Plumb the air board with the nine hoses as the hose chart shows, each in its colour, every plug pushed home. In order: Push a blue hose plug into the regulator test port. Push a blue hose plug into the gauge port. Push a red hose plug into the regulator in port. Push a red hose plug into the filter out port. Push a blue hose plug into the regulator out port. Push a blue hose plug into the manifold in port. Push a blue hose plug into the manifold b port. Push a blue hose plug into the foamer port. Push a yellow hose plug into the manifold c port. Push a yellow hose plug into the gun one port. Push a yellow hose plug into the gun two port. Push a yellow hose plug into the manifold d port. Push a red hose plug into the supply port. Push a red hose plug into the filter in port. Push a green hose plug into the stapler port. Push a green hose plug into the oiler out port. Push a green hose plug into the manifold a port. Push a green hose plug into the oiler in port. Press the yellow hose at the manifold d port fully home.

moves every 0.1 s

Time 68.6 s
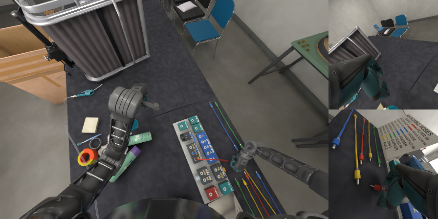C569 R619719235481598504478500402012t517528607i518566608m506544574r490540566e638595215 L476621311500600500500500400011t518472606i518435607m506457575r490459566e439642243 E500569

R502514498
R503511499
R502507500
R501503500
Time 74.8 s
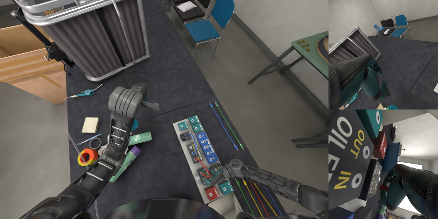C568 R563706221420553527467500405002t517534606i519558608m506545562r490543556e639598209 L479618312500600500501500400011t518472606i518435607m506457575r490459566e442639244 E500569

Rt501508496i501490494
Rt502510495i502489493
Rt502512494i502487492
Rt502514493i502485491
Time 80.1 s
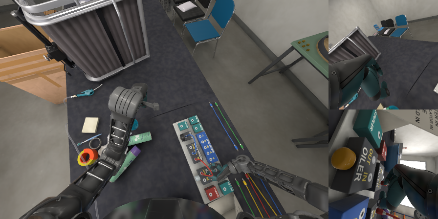C568 R575706230427561530462500407011t517528606i517566608m506543574r490540567e641594211 L479618312500600500501500400011t518472606i518435607m506457575r490459566e442639243 E500569

R522500551494519488500
R520500549494524489500
R517500547494527491500
R515502548494528492500
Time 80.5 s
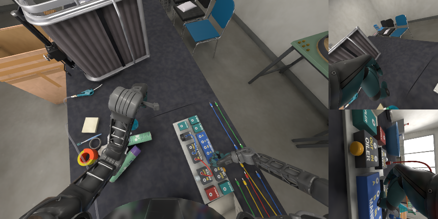C568 R584706251449574544434499425011t517528606i517566608m507543574r490540566e642591213 L479618312500600500501500400011t518472606i518435607m506457575r490459566e442639244 E500569

R515503548493528493500
R515503547492529493500
R516502544491529494500
R515500543491529495500
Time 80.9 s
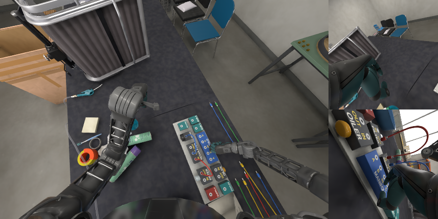C568 R591708270476583550409500458011t517528606i517566608m506543574r490540566e642591215 L479618312500600500501500400011t518472606i518435607m506457575r490459566e442639244 E500569

R513501542491530496500
R510501541490530497500
R509501540489530499500
R510500540489530500500
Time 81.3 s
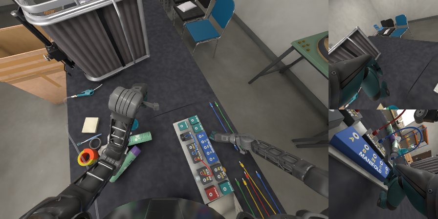C568 R596709287499591542400499499011t517528606i517566608m506543574r490540566e641593218 L479618312500600500501500400011t518472606i518435607m506457575r490459566e442639244 E500569

R512500538488531501500
R511501536488531502500
R511501536488531504500
R509501535488530505500
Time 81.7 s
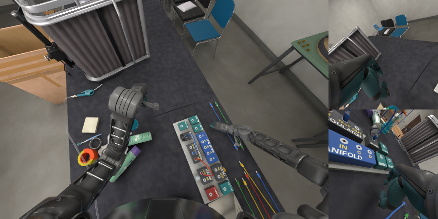C568 R601709301510597524409499541011t517528606i517566608m506543574r490540566e639594226 L479618312500600500501500400011t518472606i518435607m506457575r490459566e442639244 E500569

R509500533488530506500
R509501532489530508500
R508501530490531509500
R507502528490531510500
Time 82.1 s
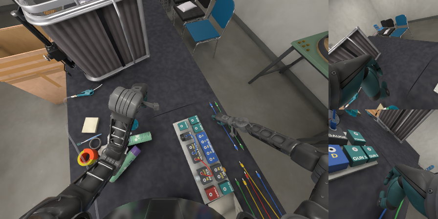C568 R604710313505600505434500575011t517528606i517566608m507543574r490540566e636594237 L479618312500600500501500400011t518472606i518435607m506457575r490459566e442639244 E500569

R508500528492531511500
R509501527493531512500
R508502524494531513500
R506501524496530513500
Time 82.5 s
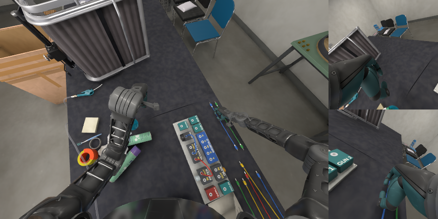C568 R607710324487599496472500596011t517528606i517566608m507543574r490540566e632595245 L479618312500600500501500400011t518472606i518435607m506457575r490459566e442639244 E500569

R505501523498530512500
R504500522499531512500
R504500520501532512500
R503501518502531512500
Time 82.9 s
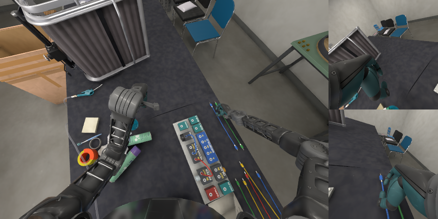C568 R608710332471596503511500599011t517528606i517566608m506543574r490540566e630597248 L479618312500600500501500400011t518472606i518435607m506457575r490459566e442639243 E500569

R503503515503531511500
R502503515504532510500
R502503513505532509500
R501504512505532508500e491516498
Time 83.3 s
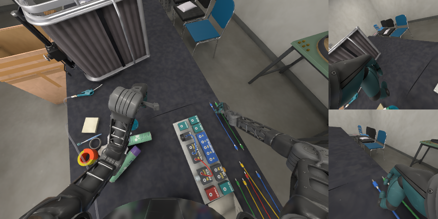C568 R609711340463589526558500582011t517528606i517566608m507543574r490540566e627602247 L479618312500600500501500400011t518472606i518435607m506457575r490459566e442639243 E500569

R500505511505532505500e488515504
R498505511504531503500
R497506508502527501500
R497506505500522500500
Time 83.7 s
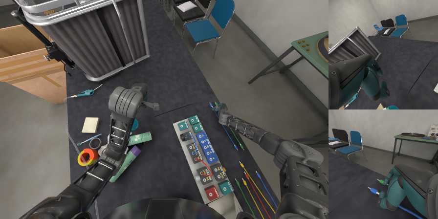C568 R608713344473586543585501552011t517528606i517566608m506543574r490540566e622609249 L479618312500600500501500400011t518472606i518435607m506457575r490459566e442639243 E500569

R498507503500515499500
R499507503500509499500
R499505502
hold
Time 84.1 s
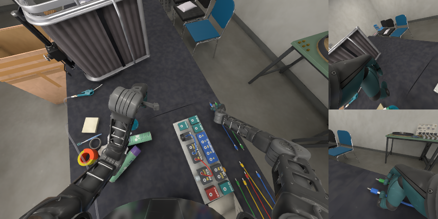C568 R608716345479587545591500542011t517528606i517566608m506543574r490540566e617612251 L479618312500600500501500400011t518472606i518435607m506457575r490459566e442639244 E500569

R500500500500500500500
R501500500
R500500501
R498502505500501500500
R496506508500502500500
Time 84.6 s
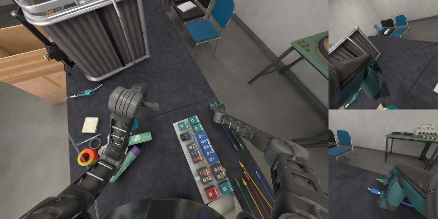C568 R608716346479587546591500541011t517528606i517566608m506543574r490540566e616613251 L479618312500600500501500400011t518472606i518435607m506457575r490459566e442639243 E500569

R493511512500504500500
R492515513500505500500
R493515512
R497514509
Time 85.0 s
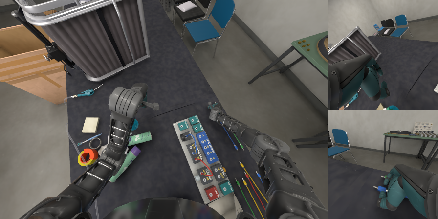C568 R603724349481587547593500536011t517528606i517566608m506543574r490540566e605620254 L477620311500600500500500400011t518472606i518435607m506457575r490459566e440641242 E500569

R499511505500501499500
R499508502
R499505501
Rt500500501
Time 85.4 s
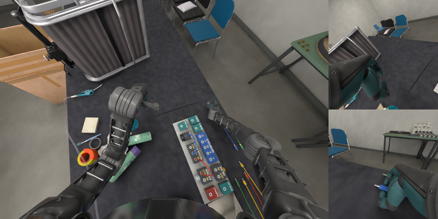C569 R602727351483587547594500535011t518528605i518565607m507543573r490540566e599623256 L476621311500600500500500400011t518472606i518435607m506457575r490459566e439642243 E500569

Rm499500502
Ri500501501
Rt500504501i501496501
Rm500500501
Rt500504500i500495500
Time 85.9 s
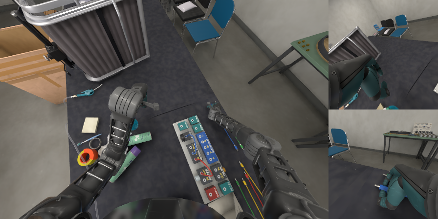C569 R602726351483587547594500535007t518530606i518562608m506543574r490540566e599623256 L476621311500600500500500400011t518472606i518435607m506457575r490459566e439642243 E500569

Rt499499500i500495500
Ri500495500
Ri500495500
Ri500495500
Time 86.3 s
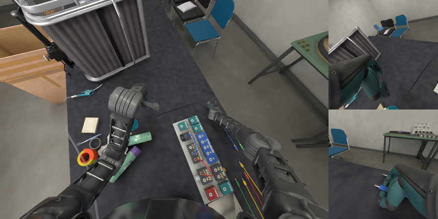C569 R603726351483587547594499535005t518530606i518557608m506543574r490540566e599623256 L476621311500600500500500400011t518472606i518435607m506457575r490459566e439642243 E500569

Ri500498500
R497503498t500507498i501495497m500500499r500500499
R497500498t501514495i502489493m500500497r500500497
R497496498t502519491i504484489e507494501
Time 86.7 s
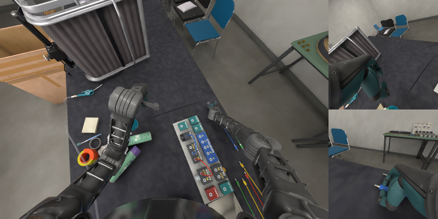C568 R605724352482587546593500536002t518533606i521556607m506543572r490540564e602620257 L479618312500600500501500400011t518472606i518435607m506457575r490459566e442639243 E500569

R500488499t502518491i503483489m500500497r500500497
R502481500t501514493i500486492m500500497r500500497
R502481500t501509496i501490495m500500497
R499484500t501507497i502491496m500500497r500500497
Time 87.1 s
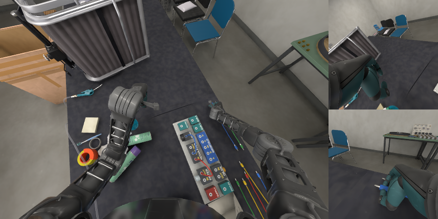C568 R605717352483587547593500536001t518534606i518557608m506543568r490540561e609616257 L479618312500600500501500400011t518472606i518435607m506457575r490459566e442639244 E500569

R498490500m500500497r500501497
Rm500500497
R500499500i501490494m500500497r500501497
hold
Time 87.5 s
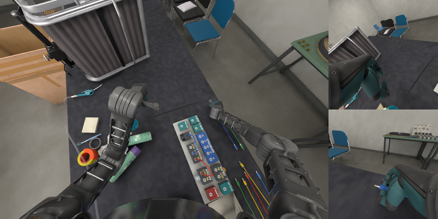C568 R605715352482587547593500536001t518534606i520557609m506543565r490541558e611614256 L479618312500600500501500400011t518472606i518435607m506457575r490459566e442639244 E500569

Rm500501498r500501498
hold
hold
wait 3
R499495505499500500500
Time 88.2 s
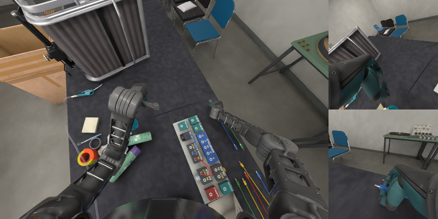C568 R605715352482587546593500536002t518533606i518557609m506544563r490542556e611614256 L479618312500600500501500400011t518472606i518435607m506457575r490459566e442639244 E500569

R497489512498500500500
R492483524495501499500
R488481533492501497500
R480479543490501497500t500508496i502489494m500501500r500501500
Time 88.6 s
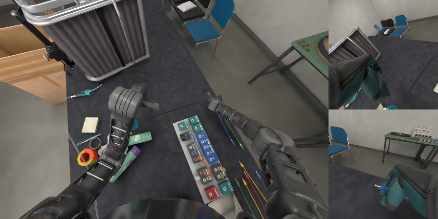C569 R601708362485591540594500535002t518533606i518557609m506544563r490542556e607612262 L479618312500600500501500400011t518472606i518435607m506457575r490459566e442639244 E500569

R473478547490502496500t500507496i502490494
R461477540491502497500t500508496i502489494e442491538
R452478526491503496500t501510494i503488492
R453481500488506495500t501509495i502488493m500500499
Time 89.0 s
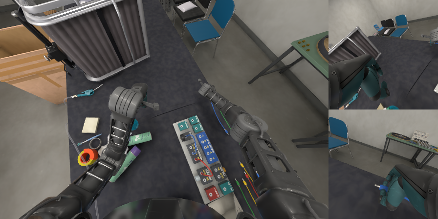C569 R583702374491596528595500531002t517534606i518557609m506545563r490543556e582612274 L476621311500600500500500400011t518472606i518435607m506457575r490459566e439642243 E500569

R458486477484509495500t501510495
R469490463482513496500t501508496i502489494
R476492459481517496500t501510495i502488492
R480495456480518497500t501512494i502486491
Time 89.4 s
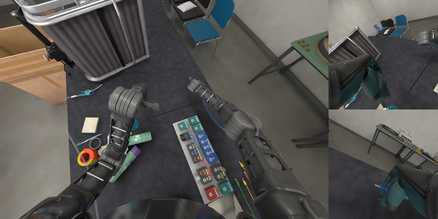C569 R570698359499600504599500512002t517534606i518557608m506545562r490543556e576610277 L476621311500600500500500400011t518472606i518435607m506457575r490459566e439642243 E500569

R481496454479518498500t502513493i504484490
R484497451479518500500t502515492i504483489m500500501
R484496450479518501500t503517490i504482487e494502500
R487498449479518502500e500503498
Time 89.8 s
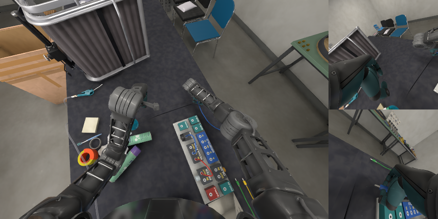C569 R563697338496597476599501487002t517534606i518556608m506545563r490543556e573611277 L476621311500600500500500400011t518472606i518435607m506457575r490459566e439642243 E500569

R489500448479517503500e504507495
R490503447480517504500i504482488e508511490
R490504446481517505500
R490505446482517506500e517512487
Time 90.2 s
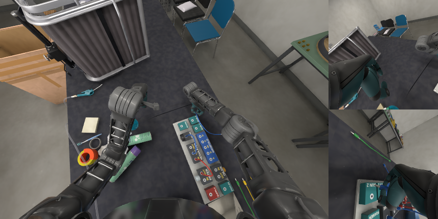C569 R558697316482587454594500465002t518534606i519557608m506545563r490543556e576615273 L476621311500600500500500400011t518472606i518435607m506457575r490459566e439642243 E500569

R491505445483517507500e525506488
R491504443484517508500e532503486
R490503440485517508500e536505481
R489504437486516508500e538504479
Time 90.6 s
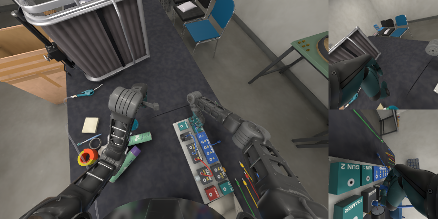C569 R553698296464575444585501447002t518534606i519557608m506545563r490543556e588618268 L476621311500600500500500400011t518472606i518435607m506457575r490459566e439642243 E500569

R489506436487515509500e537498481
R489508438489514509500e533494484
R489510440490513508500e527498483
R490512448491509507500e518505482
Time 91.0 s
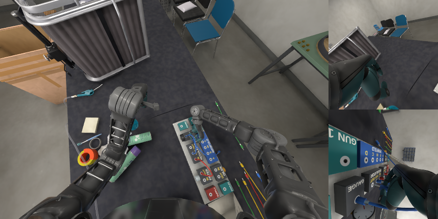C569 R547701268444559442572500431002t518534606i519557608m506545563r490543556e601617261 L476621311500600500500500400011t518472606i518435607m506457575r490459566e439642243 E500569

R492513458493505506500e509510484
R493512473496502504500
R495509484498500502500t501514493i503484491m500500499r500500499
R497506492t501509496i502488494
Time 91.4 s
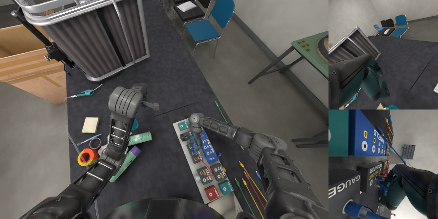C568 R547702259440553440571500429002t517534606i519557609m506545562r490543556e606617257 L479618312500600500501500400011t518472606i518435607m506457575r490459566e442639244 E500569

Rt501508497i502489495
Ri502489494
Rt502508496
hold
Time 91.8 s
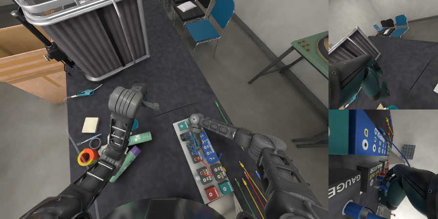C569 R544705257440553440571500429002t517534607i521557609m506545562r490543555e602620256 L476621311500600500500500400011t518472606i518435607m506457575r490459566e439642243 E500569

hold
hold
R504501500
R507502500
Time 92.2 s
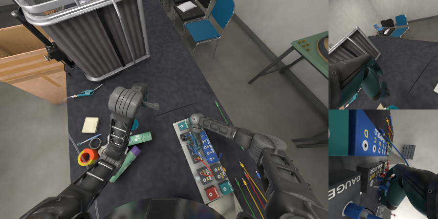C569 R545705257440553440571500429002t517534606i521557609m506545562r490543555e602620256 L476621311500600500500500400011t518472606i518435607m506457575r490459566e439642243 E500569

R507503500
R504504500
R502504500
R501504500
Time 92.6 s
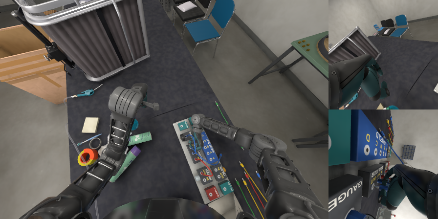C569 R546706257440553440571500429002t517534606i521557609m506545562r490543555e603621255 L476621311500600500500500400011t518472606i518435607m506457575r490459566e439642243 E500569

R500504500
R500503501
R500502504
R500502508t503508496i499489493m500500501r500500501
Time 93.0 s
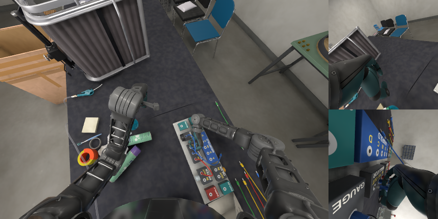C569 R546708258440553440571500429002t516534606i521557609m506545562r490543555e602621256 L476621311500600500500500400011t518472606i518435607m506457575r490459566e439642243 E500569

R500503508t504510495i500487492
Rt505512494i501485491
Rt505514492i504485490
R500503501t505516491i504483489
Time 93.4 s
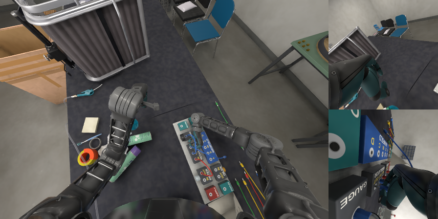C569 R546708260440553440571500429002t517534606i518557609m506545563r490543556e600621256 L476621311500600500500500400011t518472606i518435607m506457575r490459566e439642243 E500569

Rt504518490i504482488
Rt505518489i505481487
Ri504481488
hold
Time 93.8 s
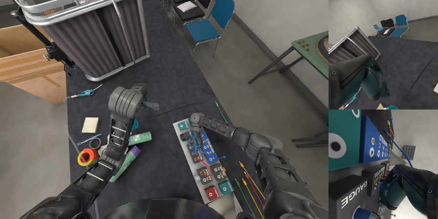C569 R546708260440553440571500429002t517534606i518557608m506545563r490543556e600621256 L476621311500600500500500400011t518472606i518435607m506457575r490459566e439642243 E500569

Rt503518489i504481487
R501500501
R501497500
R501494500
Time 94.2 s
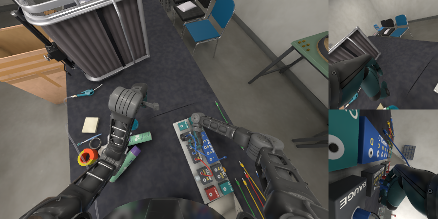C568 R550704261440553440571500430001t517534606i519557608m506545563r490543556e604618258 L479618312500600500501500400011t518472606i518435607m506457575r490459566e442639243 E500569

R501493500t503516491i504482489
R501494500t502512494i502486492m500500499r500500499
R500496500t502508496i502489494
Ri502489494
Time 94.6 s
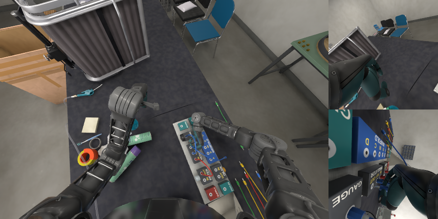C568 R550702261440553440571500429002t517534606i519557609m506545562r490543555e606617257 L479618312500600500501500400011t518472606i518435607m506457575r490459566e442639244 E500569

hold
hold
hold
hold
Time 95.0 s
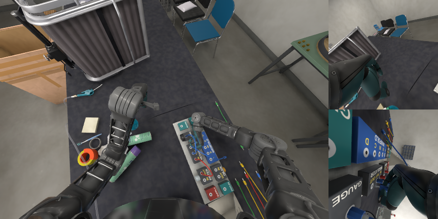C569 R547705260440553440571500429002t517534606i518557609m506545562r490543555e603620256 L476621311500600500500500400011t518472606i518435607m506457575r490459566e439642243 E500569

hold
hold
R500500499
R498501495
